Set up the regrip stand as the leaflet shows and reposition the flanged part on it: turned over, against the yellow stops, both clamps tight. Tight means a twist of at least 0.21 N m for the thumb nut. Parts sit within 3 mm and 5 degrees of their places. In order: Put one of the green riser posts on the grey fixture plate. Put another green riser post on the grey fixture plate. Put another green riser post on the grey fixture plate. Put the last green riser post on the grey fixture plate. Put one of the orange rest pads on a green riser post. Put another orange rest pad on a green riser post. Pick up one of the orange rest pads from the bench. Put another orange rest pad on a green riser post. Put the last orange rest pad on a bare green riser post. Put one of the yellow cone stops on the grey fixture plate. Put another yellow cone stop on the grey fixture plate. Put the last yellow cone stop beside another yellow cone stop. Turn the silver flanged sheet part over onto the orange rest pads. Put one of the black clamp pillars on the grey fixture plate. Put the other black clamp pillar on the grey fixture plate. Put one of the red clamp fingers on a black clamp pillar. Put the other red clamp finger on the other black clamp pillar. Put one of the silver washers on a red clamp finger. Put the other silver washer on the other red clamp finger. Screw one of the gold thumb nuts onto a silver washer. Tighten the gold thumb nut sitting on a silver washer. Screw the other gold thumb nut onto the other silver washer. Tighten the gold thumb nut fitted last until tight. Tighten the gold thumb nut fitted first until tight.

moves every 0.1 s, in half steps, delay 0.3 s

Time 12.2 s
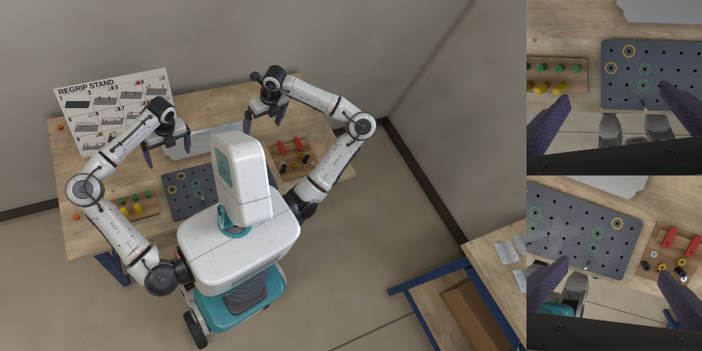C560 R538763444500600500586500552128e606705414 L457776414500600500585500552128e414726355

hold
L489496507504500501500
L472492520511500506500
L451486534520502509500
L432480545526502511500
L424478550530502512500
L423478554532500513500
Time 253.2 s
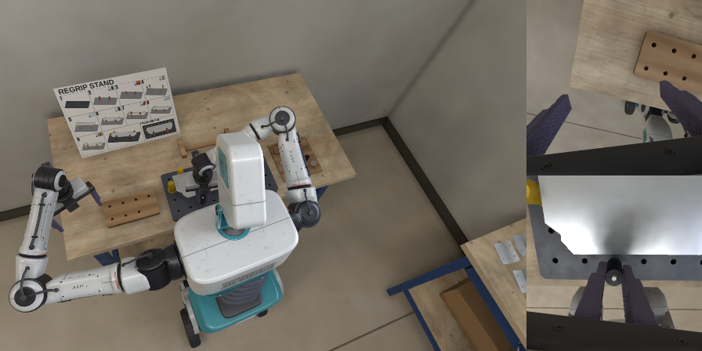C560 R487824398500600498597501523022e550729430 L389795363500600500571500570128e385760296

R501504498
R501506498
R500506500
R500506500
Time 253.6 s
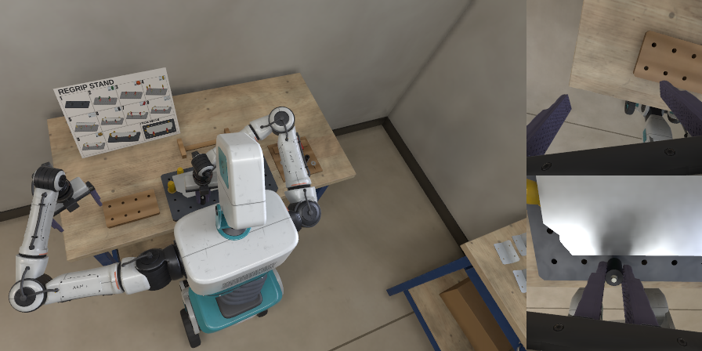C560 R487825398500600498597501523022e550729430 L389795363500600500571500570128e385760296

R500506500
R500504500
R500504500
R500506500
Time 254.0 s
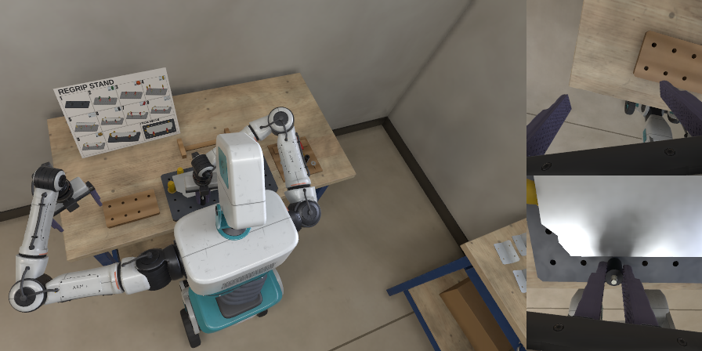C560 R487826398500600497597501523022e550730430 L389795363500600500571500570128e385760296

R500506500
R500506500
hold
R500502500
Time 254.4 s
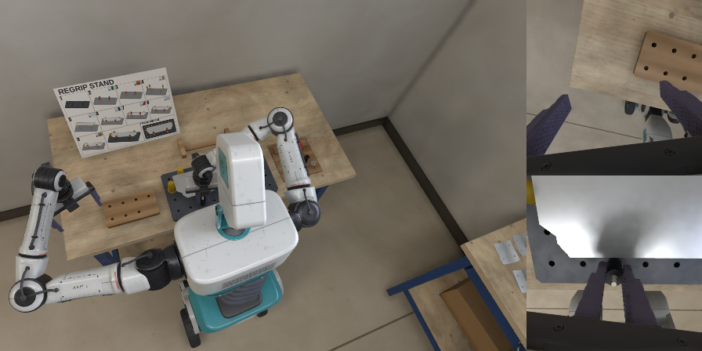C560 R487827398500600497597501523022e549731431 L389795363500600500571500570128e385760296

R500504500
hold
R501506498
hold
R501508498498500499500
hold
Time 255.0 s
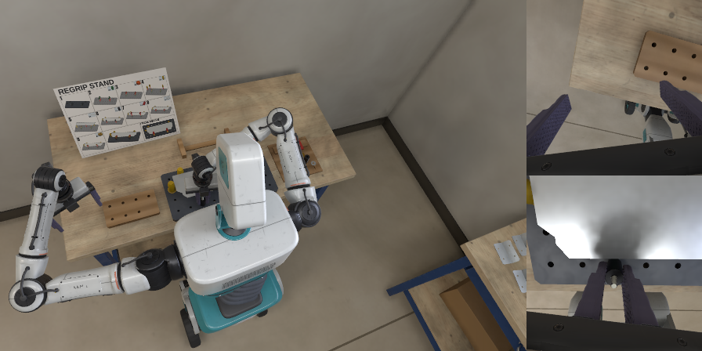C560 R487828398500600497597501523022e549731431 L389795363500600500571500570128e385760296

R501506498
hold
R500500500
hold
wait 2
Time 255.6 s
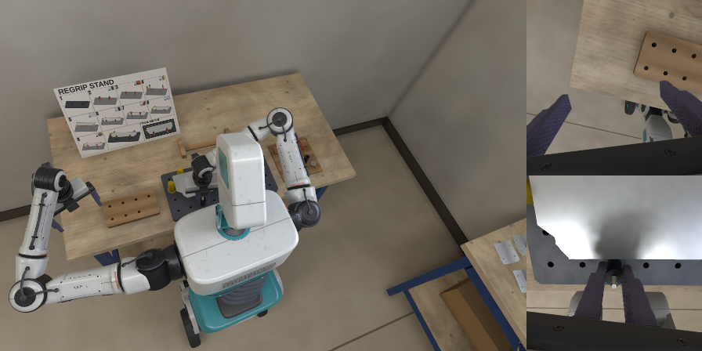C560 R487828398500600497597500523022e549732431 L389795363500600500571500570128e385760296

hold
R500500500500500500516
hold
hold
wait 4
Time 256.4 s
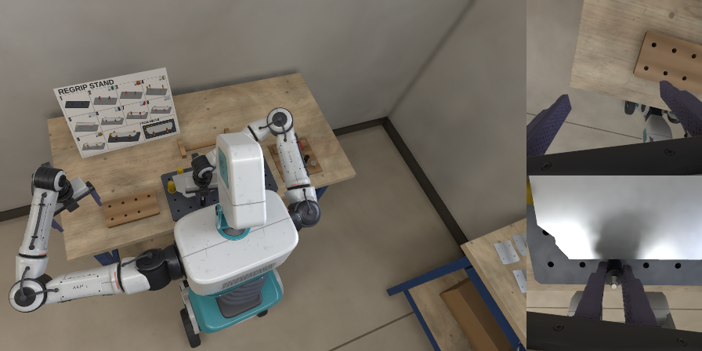C560 R487828398500600497597501523022e549732431 L389795363500600500571500570128e385760296

hold
R500480500
R502458501
R503440503
R507430504
R521440511
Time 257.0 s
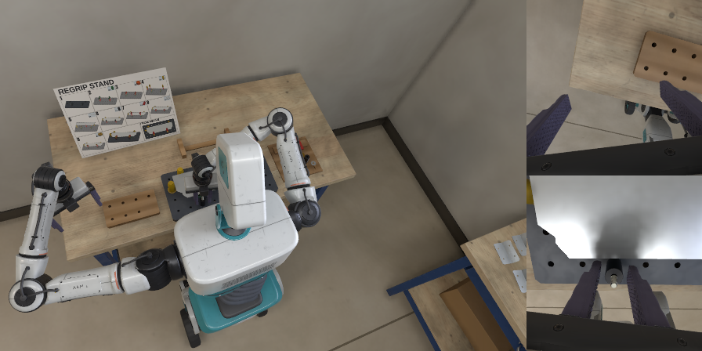C560 R487827398500600497597501523038e550731431 L389795363500600500571500570128e385760296

R541462522
R559482532e570490507
R571496539
R576500543
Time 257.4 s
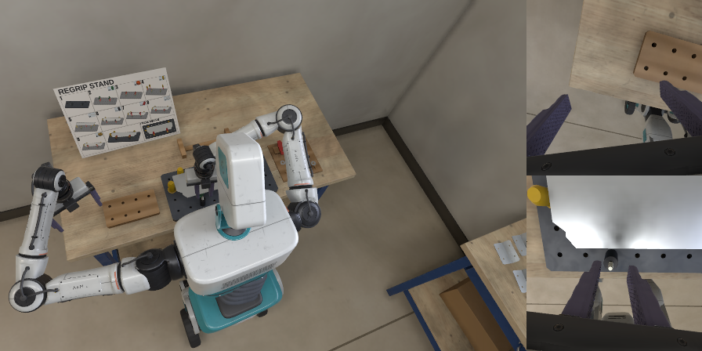C560 R490813399500600497597501523038e556725430 L389795363500600500571500570128e385760296

R578502545503500499500
R576502545e587508493
R574500542
R575498540
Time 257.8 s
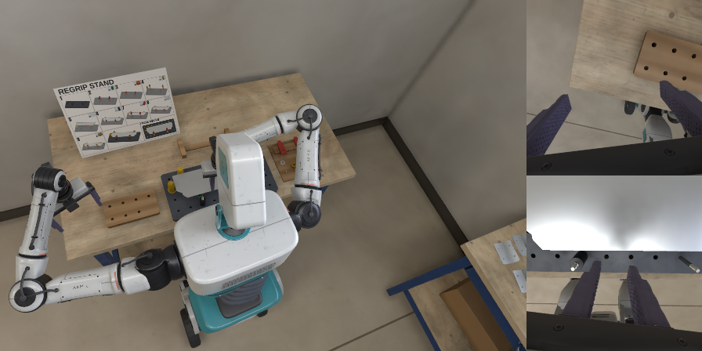C560 R504811407500600496597501523038e574725432 L389795363500600500571500570128e385760296

R577498541
R576498543e584518476
R576498545
R576498545503500499500
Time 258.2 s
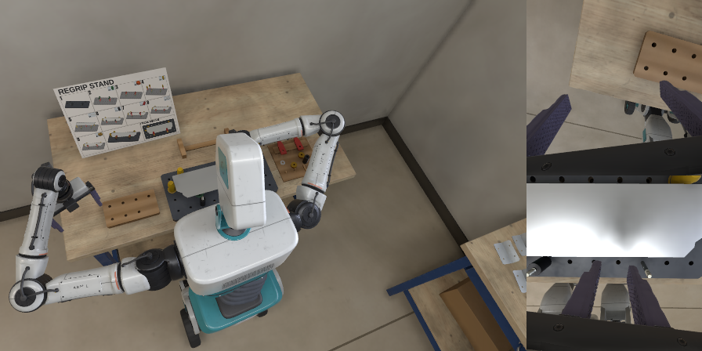C560 R521811416499600498597501523038e594729429 L389795363500600500571500570128e385761296

R578500543
R578502543
R578502543
R576502543
